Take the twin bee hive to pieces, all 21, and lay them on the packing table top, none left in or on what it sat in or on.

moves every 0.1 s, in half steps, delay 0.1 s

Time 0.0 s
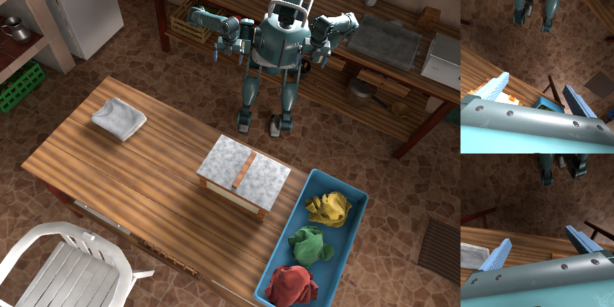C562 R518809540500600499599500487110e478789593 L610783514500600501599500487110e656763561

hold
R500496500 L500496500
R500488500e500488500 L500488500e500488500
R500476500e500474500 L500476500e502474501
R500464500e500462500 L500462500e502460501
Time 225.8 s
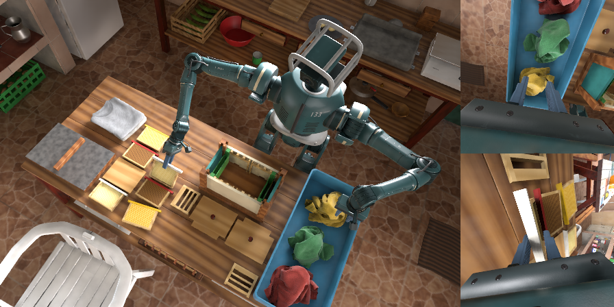C562 R446873425466573440464431437031e480793519 L632817347500600499413500550036e700772377

hold
hold
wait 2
R502506505e502510507 Le498508499
R503512508502498501500
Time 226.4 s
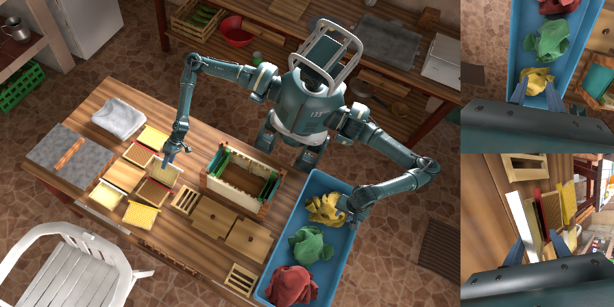C562 R446873425466573440464431437050e480793519 L632817347500600499413500550036e700772377

R504516512
R506516513
R508524514
R507526509
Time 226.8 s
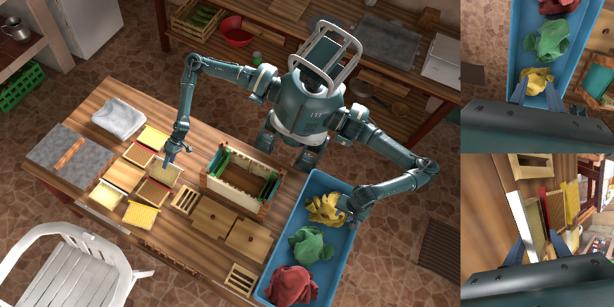C562 R447876428466573441465432436050e480794521 L632817347500600499413500550036e700773377

R505526508
R505524508
R506520511
R510514514
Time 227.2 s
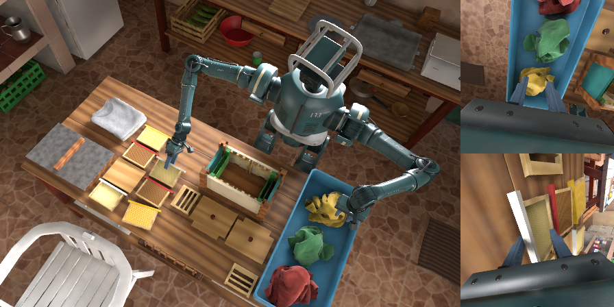C562 R448881429466573441465432436050e480795520 L632817347500600499413500550036e700773377

R512508520
R512498524
R513476527
R515454527
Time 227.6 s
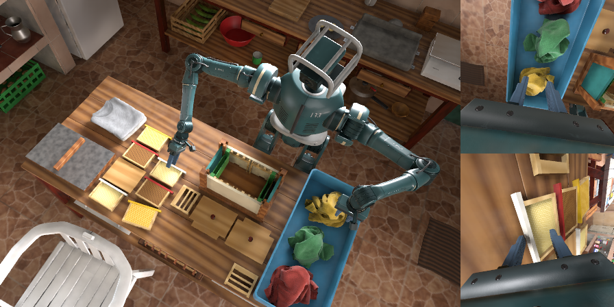C562 R450883433466573441465432436050e481795522 L632817347500600499413500550036e700773377

R515434527
R512428526
R507450515
hold
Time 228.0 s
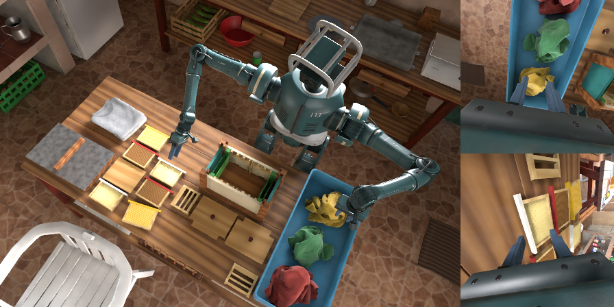C562 R453871439466573441465432436050e486789533 L632817347500600499413500550036e700773377

hold
hold
R500500500
hold
R503494497502496501500 L492502505500500500503
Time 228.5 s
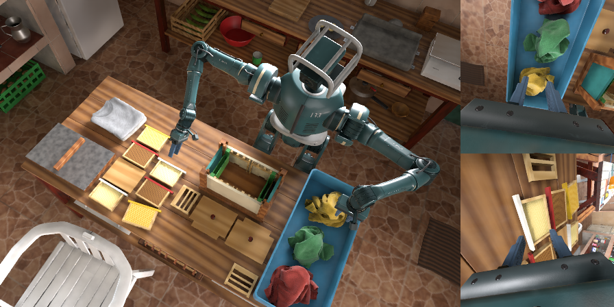C562 R454868439466573441465432436050e487788534 L632817347500600499413500550036e700773377

R507486494506488500500 L478504513
R508478490512480502500 L466508521500500500496
R509470488516474504500 L460512527
R514466486516472504500 L452514531500500500492
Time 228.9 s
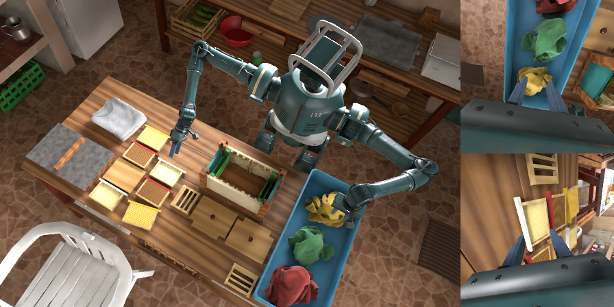C562 R455866438470575442471434430050e487788534 L628818349500600499413500550038e698772375

R516464485515470506500 L447512533
R516466487517468506500 L443512536
R514466486518466505500 L440512539e456480481
R516466487518468505500 L440512539499500502496
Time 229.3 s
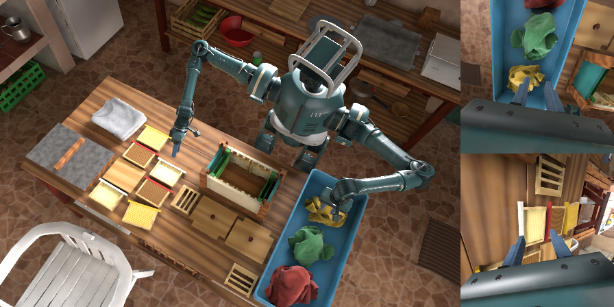C562 R458858436479581445489443419050e487787533 L618821356500600499413501550030e690770371

R516466485518468505500 L440510539
R516464487518468505500 L443510538
R516464487518468505500 L443512538
R517464489516468504500 L445510539502498501496
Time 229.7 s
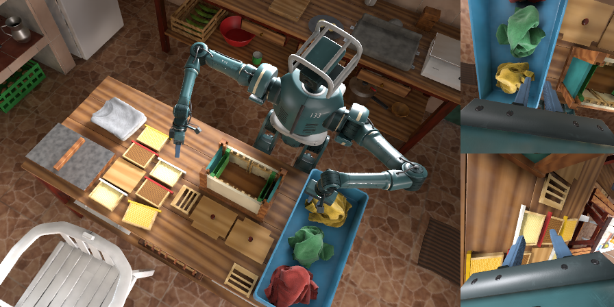C562 R461851433489587452511453412050e485789530 L605823364500600499413500550026e680766368

R517466489516468504500 L445508537
R514464490518470505500 L446510535e442482490
R512464490518470505500 L443512536
R517466489518470505500 L443512536500500500495
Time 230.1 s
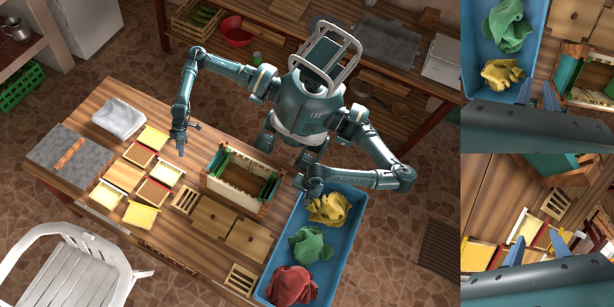C562 R464844431496592461532465412050e482790525 L594825372500600500413500549022e668763365

R523468490518468505500 L443512536
R535470488517468506495 L443512536
R548476486518468505500 L445512537499500502500
R563484486516470504486e486496458 L445514537499500502496
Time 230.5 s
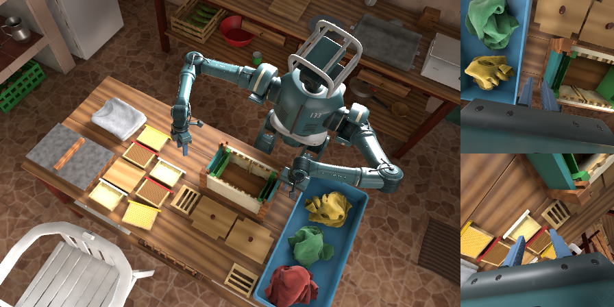C562 R469837428500596473553477418050e479791517 L582828380500600499413500549017e654761364

R579492485516472504500 L446518535
R591496486516472504478 L450528536
R597500486516472504500 L455536534
R598500484516472504475e490498432 L458542531
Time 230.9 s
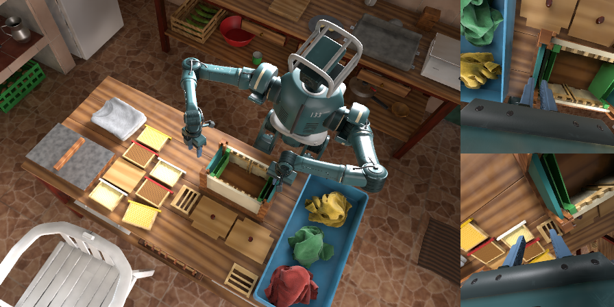C562 R487834425502599486572489431040e475791504 L570833389500600499413500549013e638763364

R597502481514474503500 L462546526
R593512480514474503485 L473548520500500500503
R586528483514476503500 L484548509
R566544489510482502500 L492544503500500500497
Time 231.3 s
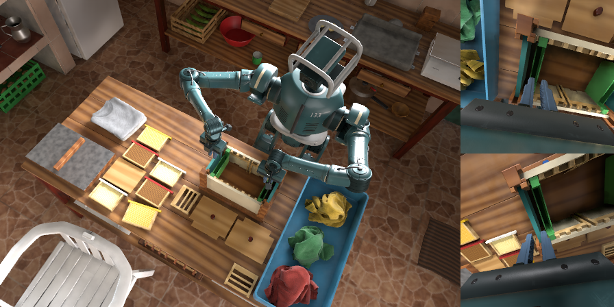C562 R505835421500600495582497444011e475791491 L563841393500600499413500549015e630766365

R538560495506490500500 L497538501
R513562501 L499532502
R501554503 L499528502
R500542500 L500524500
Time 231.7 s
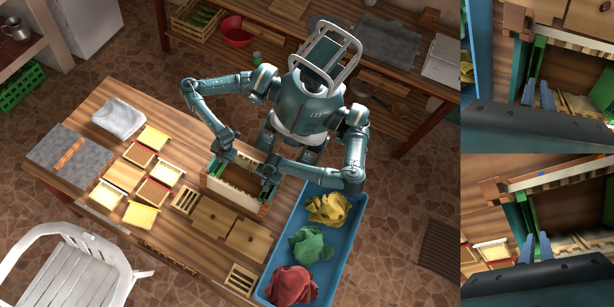C562 R514846420500600501587501451012e475796483 L562850394500600499413500549012e627770365

R501532498 L500520500
R501520498 L500514500
hold
R500502500
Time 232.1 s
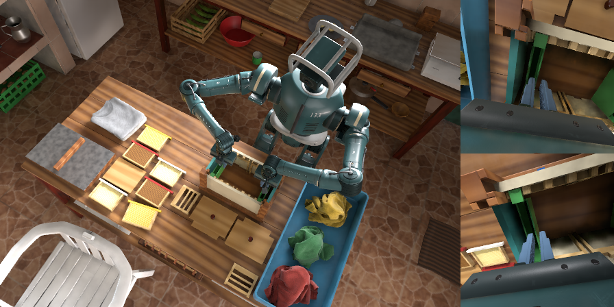C562 R514853420500600500587500451012e476799483 L562854394500600499413500549012e626773365

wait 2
R499502502 L501502498
R499506502497500501500 L501506498
R497510501 L501510498
R497510501 L499510497499500502500
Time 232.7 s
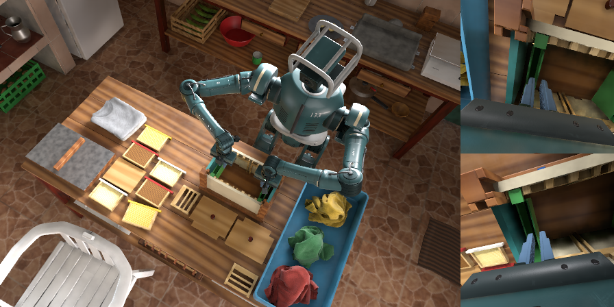C562 R514854420500600500587500451012e476799484 L562855394500600499413500549012e626773364

R499510502 L499512497
R499512502 L500512500
R499514502 L502512501
R499514502 L502512501
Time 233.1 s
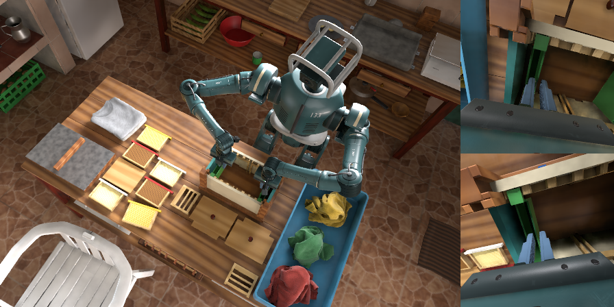C562 R514856420499600499587500451012e476800485 L562857393499600499413500549012e626774364

R500512500 L502512501e497500501
R498510499e500496500 L500510500
R500510500 L499510497
R500510500 L501512498
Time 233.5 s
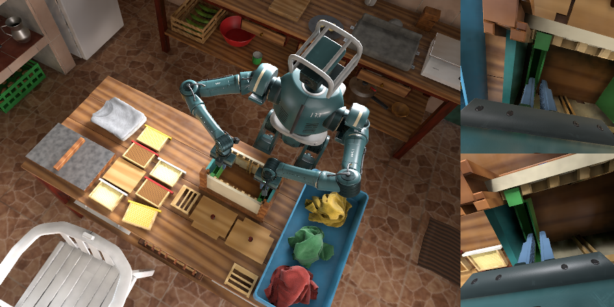C562 R513859420499600499587500451012e476800485 L562859393499600499413500549012e625775364

R501514498 L502512501
R501512498 L501510503
hold
L500502500
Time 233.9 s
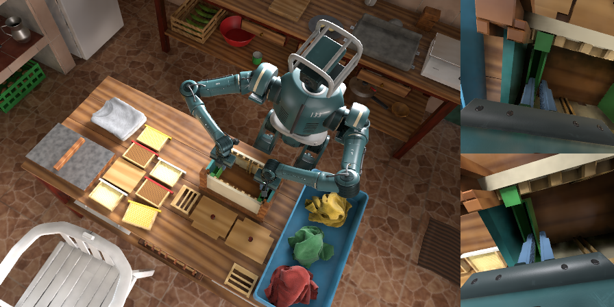C562 R514861420499600499587500451012e476801484 L563862393499600499413500549012e625776364

R500500500
hold
R500500500500498500496 L500500500500500500497
L500500500500500500497
L500500500500500500497
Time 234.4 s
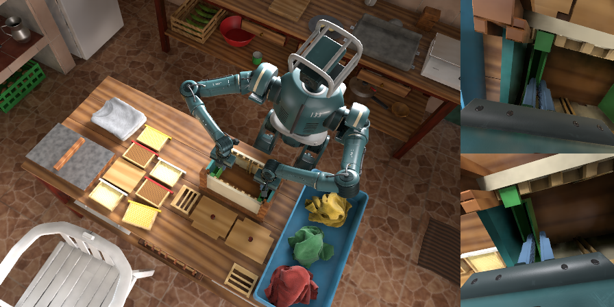C562 R514862420499600499587500452007e476801484 L563862393499600499413500549007e625776364

R500500500500500500497
hold
hold
L500500500500500500497
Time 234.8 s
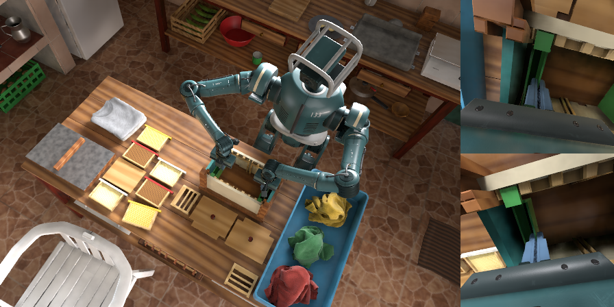C562 R514862420499600499588500452002e476801485 L563862393499600499413500549003e625776364

hold
R500500500500500500504
L500500500500500500504
hold
hold
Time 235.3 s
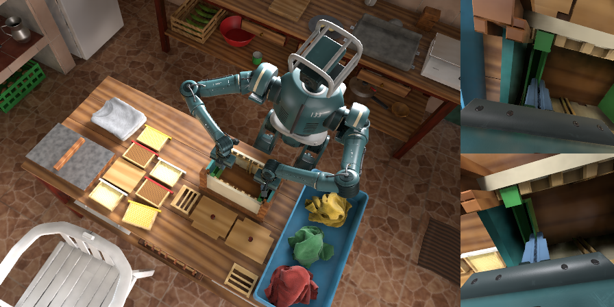C562 R514862420499600499587500452002e476801485 L563862393499600499413500549002e625776364

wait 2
R500496500 L500496500
R499490502 L498492499
R499488502 L498488499
R498488499 L498488499
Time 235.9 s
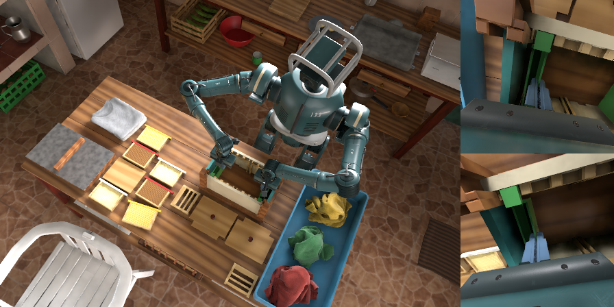C562 R514860420499600499588500452002e476801485 L562861393499600499413500549002e625776364

R499490497 L500490500
R498492499 L500492500
R500494500
hold
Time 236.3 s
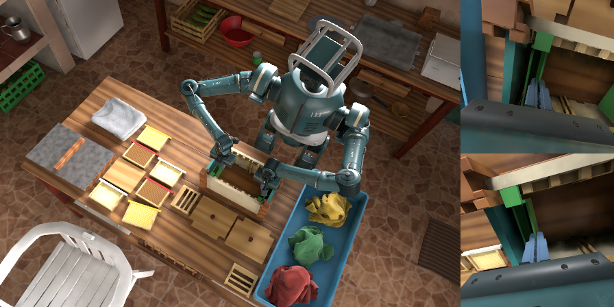C562 R513859420499600499587500452002e476800485 L562859393499600499413500549002e625775364

hold
hold
R500484500 L502484501
R500468500 L502466501
R500450500 L500448500
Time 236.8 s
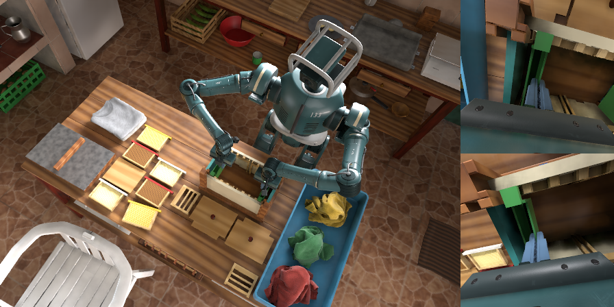C562 R513856420499600499588500452002e476799485 L562857393499600499413500549002e626774364

R502442501 L500442500
R502438501 L500438500
R502436501 L501438503
R502438501501500498500 L499438504503500499500
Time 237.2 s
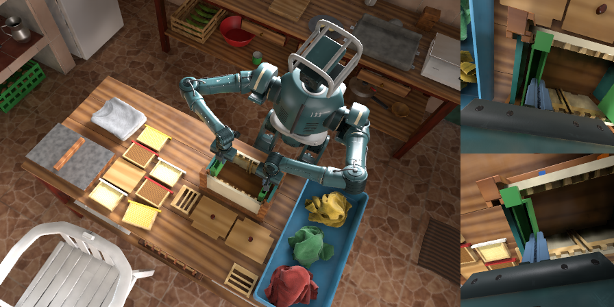C562 R514844420499600499588500452002e475795484 L562845393499600499413500549002e628768365

R502438501 L497438501
R501438498 L498438499
R500436500 L500438500
R494438504 L508440497
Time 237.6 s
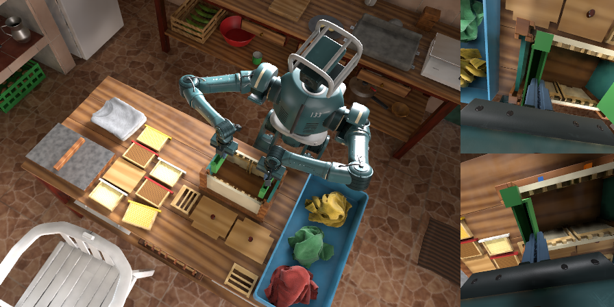C562 R514831420500600499587499452002e475791483 L562832394499600500413500549002e631763366

R482444508 L521446489
R453464516 L549466474
R426484525e497492559 L573488460
R412496535502502501500 L584496453e595502491
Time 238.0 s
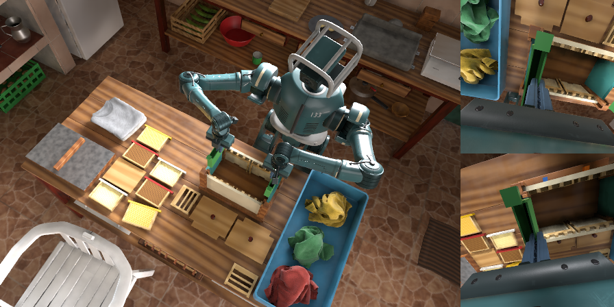C562 R505822424500600499588499452002e475787489 L571823389499600500413499549002e642759365

R411500537 L585498457
R416514534 L577510461
R428532530 L567530466
R454554519 L543554478
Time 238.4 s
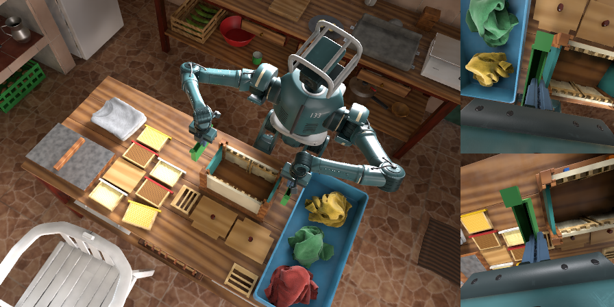C562 R490823430500600500587500451002e475788499 L586824381499600500413499549002e657760364

R481572510 L519570490
R497580503 L503578497
R501580498 L500578500
R503578499 L500578500e485528490
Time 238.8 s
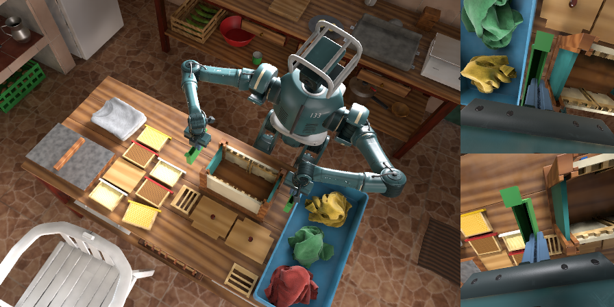C562 R485838432500600500587500451002e476791506 L590839379500600500413500549002e662767362

R504578501 L500578500
R504578501 L499578502
R502578501 L499580502
R499572497 L500574500
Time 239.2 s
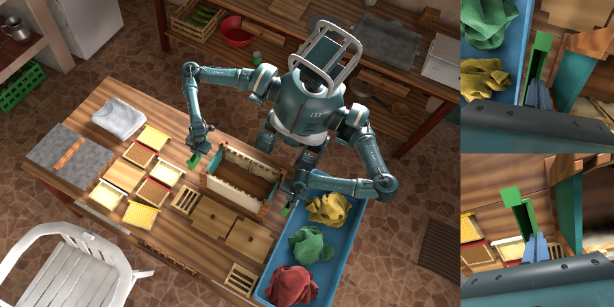C562 R486855432500600500587500451002e476795506 L590856379500600500413500549002e658774360

R498564499 L497564501
R500554500 L497552501
R500544500e500504496 L498542499
R500534500 L501534498
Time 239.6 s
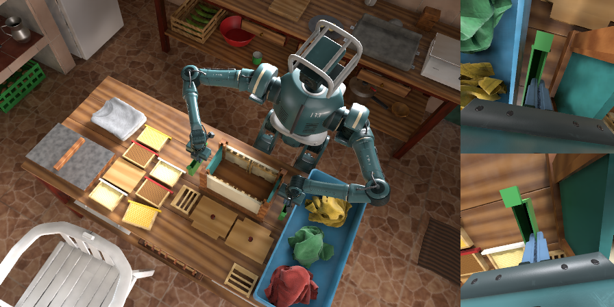C562 R486868432500600500587500451002e476798505 L589869379500600500413500549002e655782359

R500524500 L501526498
R500514500 L500514500
L500504500
hold
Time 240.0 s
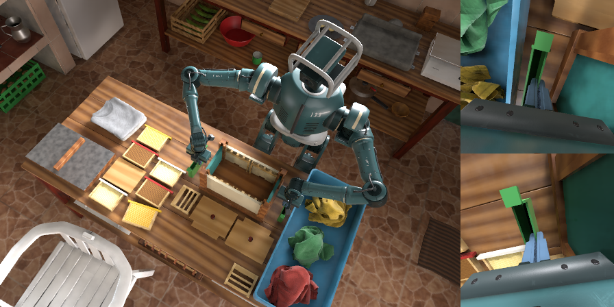C562 R486873432500600500587500451002e476799504 L589873379499600500413500549002e654785358

hold
L500502500
L500504500
L500508500
L500510500498500499500
L500510500
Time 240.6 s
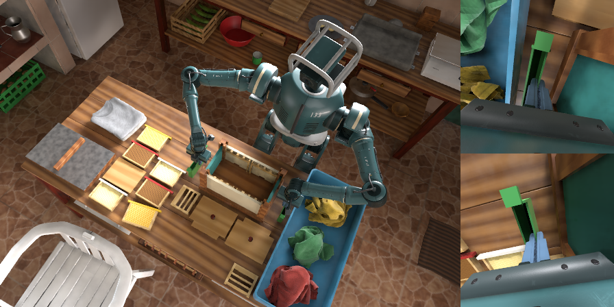C562 R486873432500600500587500451002e476799504 L589874379500600500413500549002e654786358

L500508500
L500500500
L502498501
hold
